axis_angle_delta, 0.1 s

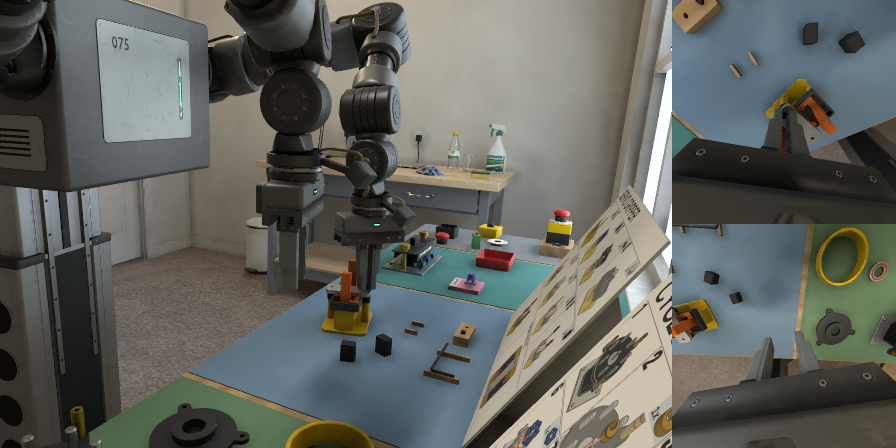R 439 -138 161, 0 0 -100, 11 -99 0, 30. L 479 96 78, 0 0 -100, -80 -60 0, 7. Base. Camera 654 -676 361, -28 93 -23, 95 30 4

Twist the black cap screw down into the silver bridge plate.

right position: 0.1 0.0 -0.1; rotation: -0.89 -0.39 -0.25 0.1
left position: 0.1 -0.1 -0.5; rotation: -0.01 0.01 -1.00 15.8; gripper: 0.0
base: 0.0 0.0 0.0
